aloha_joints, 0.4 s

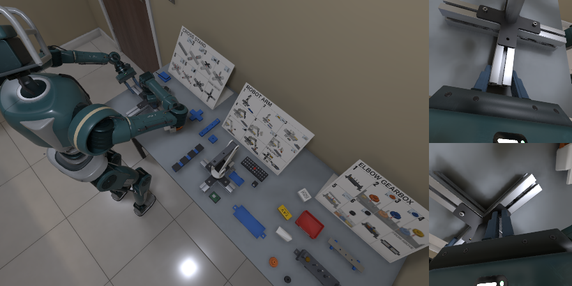R joints 66 25 -90 94 -113 81 114, 429 -70 61, 0 1 -100, -69 -73 -1, 8. L joints 53 36 -79 66 -61 61 -94, 470 113 24, -16 -72 -68, -98 22 0, 40. Torso joints 465. Base. Camera -97 -740 1158, 41 20 -89, 53 -85 5
[0.925, 0.625, -1.386, 1.158, -1.063, 1.066, -1.649, 0.36, 1.152, 0.443, -1.579, 1.646, -1.968, 1.410, 1.994, 0.07, 0.465, 0.000, 0.000, 0.000]

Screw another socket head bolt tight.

[0.926, 0.625, -1.386, 1.159, -1.063, 1.065, -1.646, 0.25, 1.150, 0.445, -1.576, 1.645, -1.962, 1.405, 1.989, 0.21, 0.465, 0.000, 0.000, 0.000]
